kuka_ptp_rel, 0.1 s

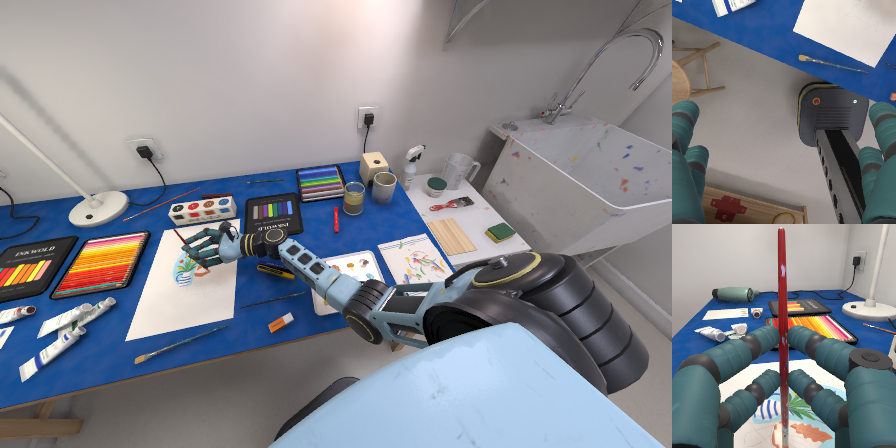R joints 25 -7 -13 61 92 -45 -5, 612 77 122, 50 87 0, 87 -50 0, 3, tips 19 -10 131, 19 10 131, -19 10 131, -19 -10 131. L joints 120 57 -90 87 106 -115 123, 465 328 404, 0 0 -100, 0 -100 0, 112, tips 19 66 131, 19 -66 131, -19 -66 131, -19 66 131. Torso joints 655. Base. Head -34 49. Camera 118 -42 613, 54 -37 -75, -56 -83 0

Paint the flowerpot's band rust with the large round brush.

R: PTP_REL {A1 0.04, A2 -0.04, A3 0.08, A4 -0.20, A5 0.09, A6 -0.06, A7 -0.21}
R: GRIP(0.0)
